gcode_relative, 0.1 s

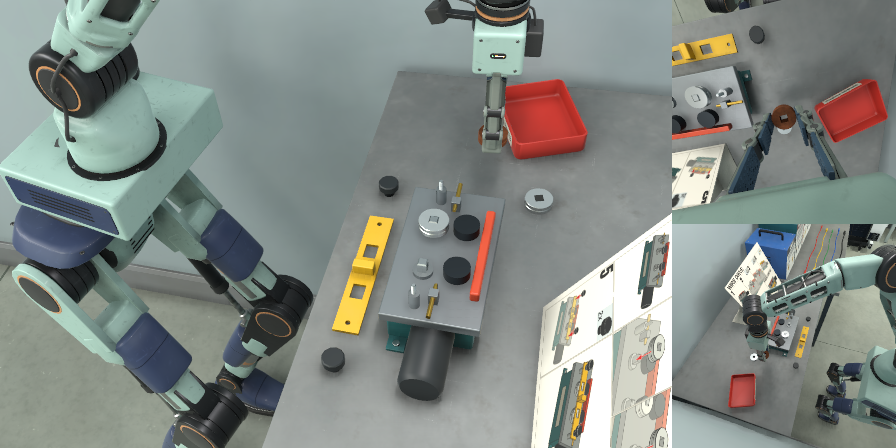R 544 193 128, 0 -1 -100, -26 97 -1, 39. Camera 772 -605 862, -36 57 -74, 89 44 -10

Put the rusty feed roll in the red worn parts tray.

G91 G1 X1.2 Y24.4 Z-3.2 A0.0 B0.2 C0.4 S0.0
